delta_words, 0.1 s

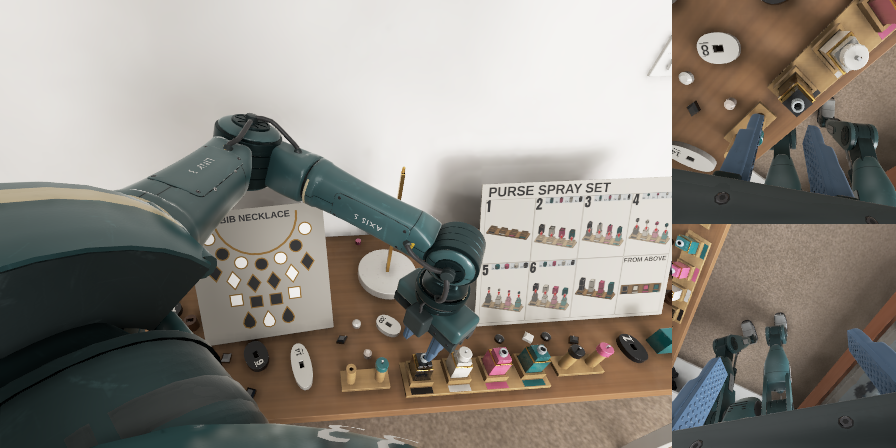R 410 211 10, 0 100 0, 74 0 -67, 110. L 139 496 264, -3 100 -2, 59 0 -81, 37. Base. Head 42 42. Camera 624, 0 67 74, 100 0 0

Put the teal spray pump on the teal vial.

R right 0 L left 41 down 10 near 6 tipaway 1 cw 2 tipright 1 B500500500 E500500
